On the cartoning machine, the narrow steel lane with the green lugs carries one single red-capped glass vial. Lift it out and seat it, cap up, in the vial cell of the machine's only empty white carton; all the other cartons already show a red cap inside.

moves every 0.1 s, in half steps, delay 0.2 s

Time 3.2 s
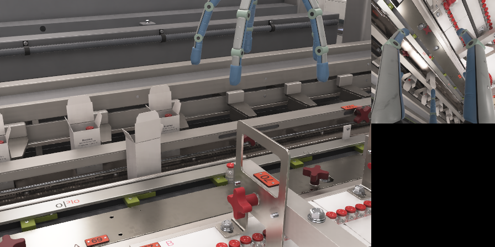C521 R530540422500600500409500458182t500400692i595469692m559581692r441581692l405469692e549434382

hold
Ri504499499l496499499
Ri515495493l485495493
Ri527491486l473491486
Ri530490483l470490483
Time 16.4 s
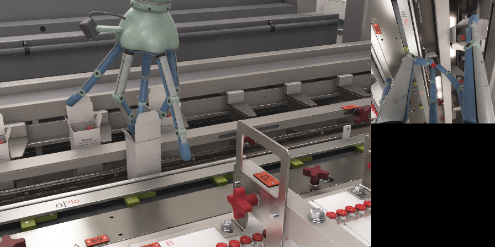C521 R482571434487599507558502581011t500489692i622460680m507510692r493509691l375460677e524482389

hold
hold
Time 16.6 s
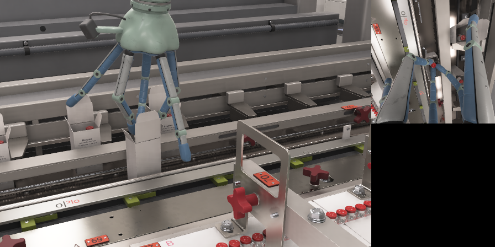C521 R482571434487599507558502581011t500489692i622460680m507510692r493509691l375460677e524481389

R502504499497502502500
R502506499496502505500
R500508500
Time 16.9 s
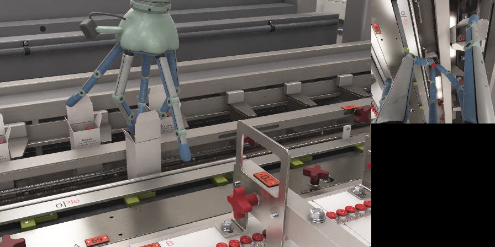C521 R482571434487599507558502581011t500489692i622460680m507510692r493509691l375460677e524481389

R500504500
R500508500498500501500
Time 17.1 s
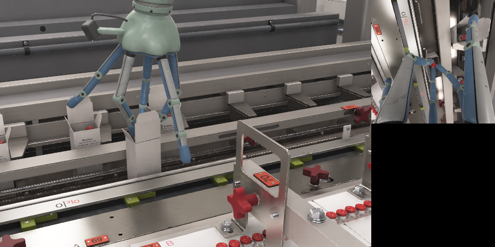C521 R482572434485599506559504581011t500489692i622460680m507510692r493509691l375460677e525482390

hold
R500502500
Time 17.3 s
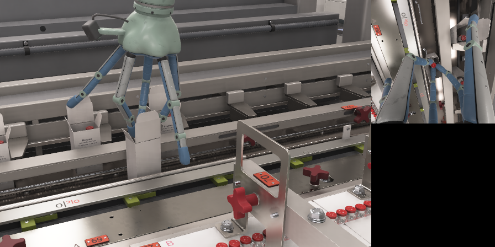C521 R481572434485599506559504581011t500489692i622460680m507510692r493509691l375460677e526482390

hold
R500500500
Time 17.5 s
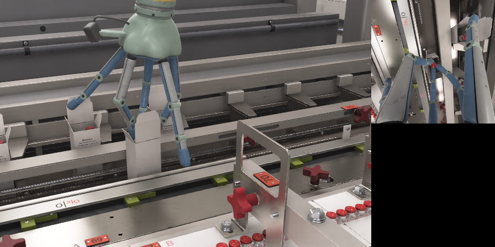C521 R482573434484599505559505581011t500489692i622460680m507510692r493509691l375460677e526483391

hold
Rt500503499i506498496m498498499r502498500
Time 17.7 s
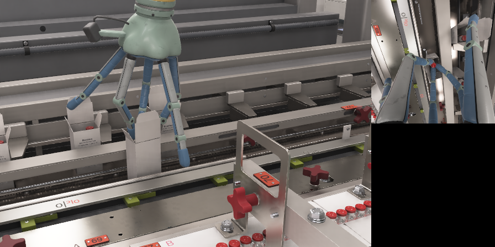C521 R481573434484599505559505581011t500489692i622460680m507510692r493509691l375460677e526483391

Rt500501500i502499499m499499500r501499500
Rt500499500i499500501m500501500r500501500
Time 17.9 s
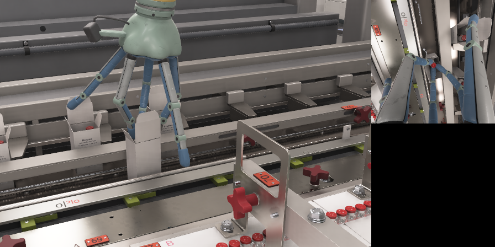C521 R482573434484599505559505581011t500489692i622460680m507510692r493509691l375460677e526483391

Rt500499500m501501500
Rt500498500m501502500r499502500
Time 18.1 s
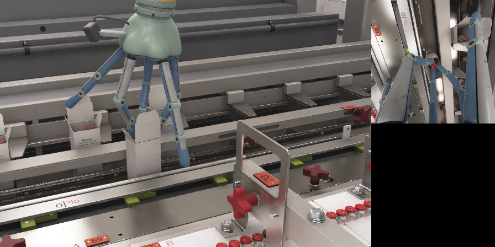C521 R482573434484599505559505581012t500489692i625459677m508510692r493510692l375460677e526483391

Rr499501500
hold
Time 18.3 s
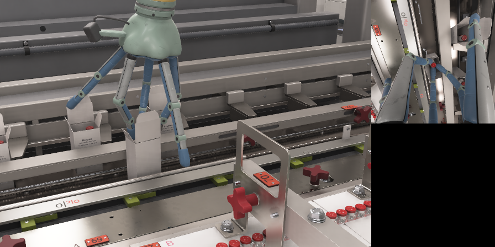C521 R482573434484599505559505581013t500488692i622460679m508511692r492510691l375460677e526483391

Rt500499500i507498495l494498496
Ri511496491m500499500l491497492
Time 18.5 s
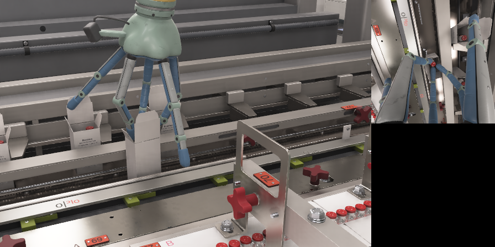C521 R482573434484599505559505581016t500487692i622460680m509512692r492511692l375460677e526483391

Rt500499499l490497491
Ri509497492l492497493
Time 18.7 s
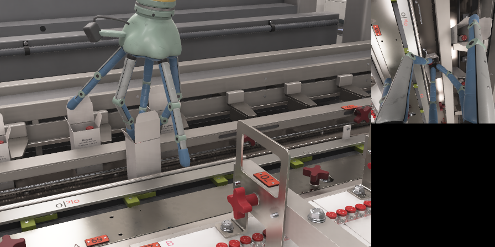C521 R482573434484599505559505581016t500486692i623460679m509512692r492511691l374459677e526483391

R500494500i506498494
R500484503i505498495m500500499l497499498
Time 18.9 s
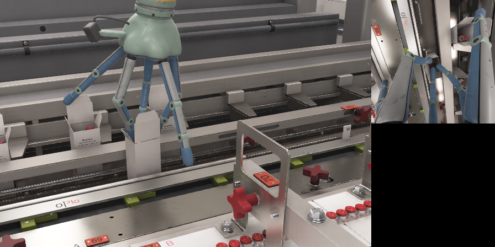C521 R482573434484599505559505581016t500486692i631457672m509512692r492511691l368457670e526483391

R499472506501500502500
R497466507503500500500
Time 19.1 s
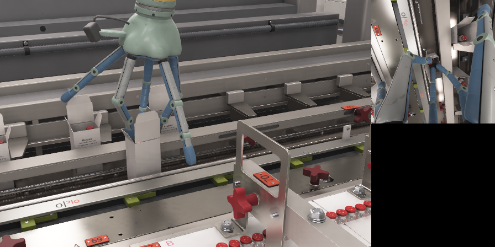C521 R482572434484599505559505581016t500485691i635456668m509512692r492511691l363455667e526482391

R497454507504500502500l500500499
R495444506t500497500m502503500r498503500
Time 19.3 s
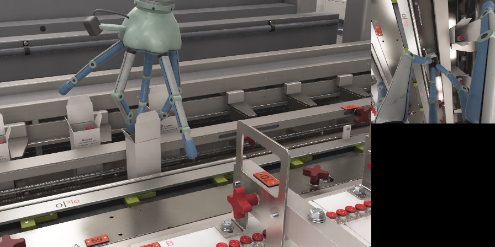C521 R481569435483598506559505581016t500485691i638455666m508512691r492511691l362455666e526480391

R497432507502500503500t500491500m505507500r495508500l497499497
R500430503t500489500m507509500r493509500l495498495
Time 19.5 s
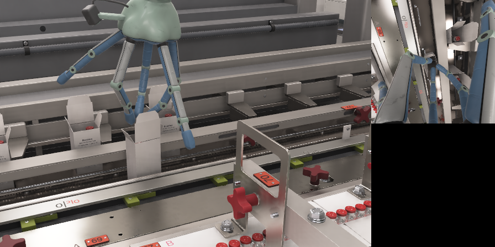C521 R481565435483598507559504581016t500485691i638455666m508512691r492511691l364456668e526476390

R505428494l495498495
R511434488l495498495
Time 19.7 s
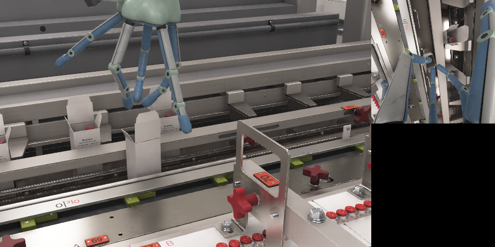C521 R481558436482598508559504581024t500482691i638455666m510514691r490514691l367457671e527470390

R511452485
R508470490
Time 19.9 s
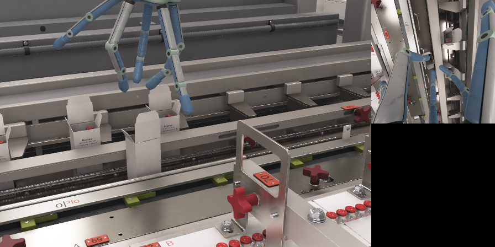C521 R481550436481598509559504581038t500474691i638455666m515520691r485520691l365456669e528464389

R505490494l497499497
R502496499499500498500
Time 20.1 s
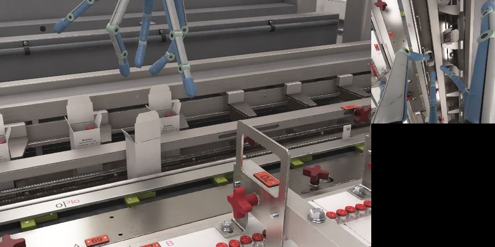C521 R482544434481598509559504581040t500474691i638455666m515521691r485521692l364456668e529457388

R500498500
hold
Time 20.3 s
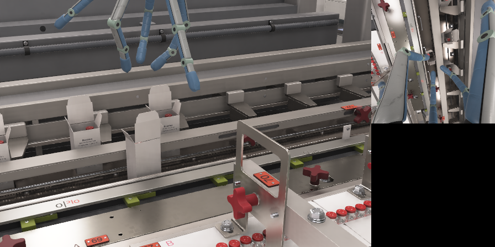C521 R483543434481598509559504581040t500474691i638455666m515521691r485521692l363455667e529455387

hold
hold
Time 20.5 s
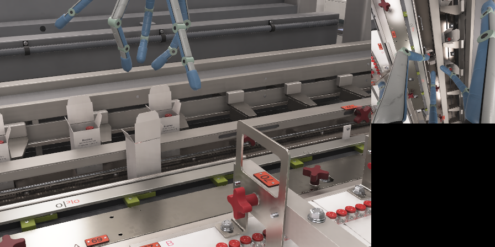C521 R483543433482598508559504581040t500474691i638455666m515521691r485521692l363455667e529455387

hold
hold
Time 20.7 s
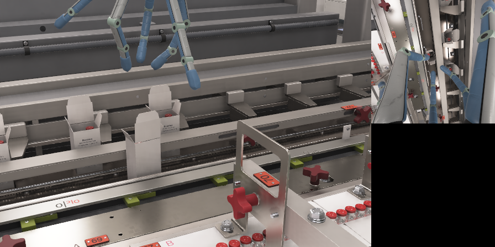C521 R483543434482598508559504581040t500474691i638455666m515521691r485521692l363455667e529455387

hold
hold
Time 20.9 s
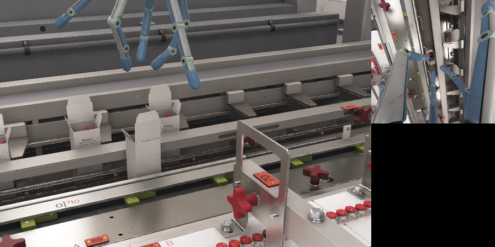C521 R483543434482598508559504581040t500474691i638455666m515521691r485521692l363455667e529456387

hold
hold
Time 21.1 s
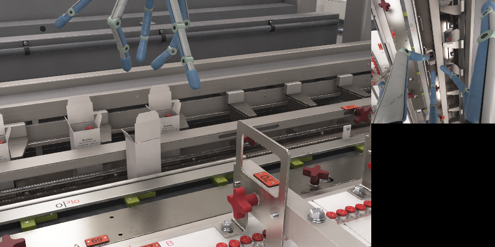C521 R483543434482598508559504581040t500474691i638455666m515521691r485521692l363455667e529456387

hold
hold
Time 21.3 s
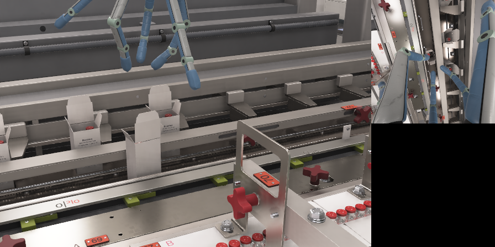C521 R483543434482598508559504581040t500474691i638455666m515521691r485521692l363455667e529456387

done
